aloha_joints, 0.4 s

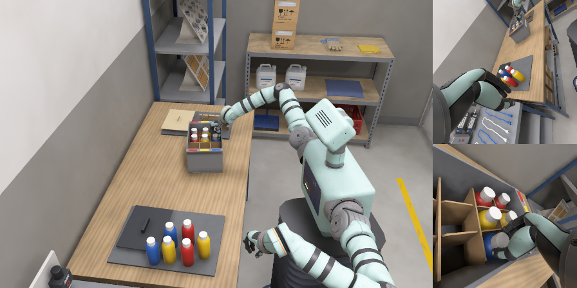R joints 54 109 -81 95 79 -50 92, 385 -648 130, 0 2 -100, 56 -83 -2, 25, tips 12 15 104, 18 53 106, 3 51 105. L joints 28 100 1 120 148 -79 1, 363 280 341, 4 -4 -100, -50 86 -6, 12, tips 12 -27 105, 17 -52 105, 4 -51 106. Torso joints 302. Base. Camera 554 993 1307, -8 -80 -60, -99 11 -1
[0.488, 1.742, 0.021, 2.097, 2.575, -1.381, 0.013, 0.15, 0.012, -0.027, 0.105, 0.017, -0.052, 0.105, 0.004, -0.051, 0.106, 0.937, 1.897, -1.405, 1.660, 1.379, -0.870, 1.600, 0.30, 0.012, 0.015, 0.104, 0.018, 0.053, 0.106, 0.003, 0.051, 0.105, 0.302, 0.000, 0.000, 0.000]

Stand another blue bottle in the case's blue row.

[0.488, 1.742, 0.021, 2.097, 2.575, -1.381, 0.013, 0.15, 0.012, -0.027, 0.105, 0.018, -0.052, 0.105, 0.004, -0.052, 0.106, 0.937, 1.897, -1.405, 1.659, 1.381, -0.870, 1.599, 0.40, 0.012, 0.010, 0.105, 0.018, 0.057, 0.106, 0.003, 0.054, 0.106, 0.302, 0.000, 0.000, 0.000]
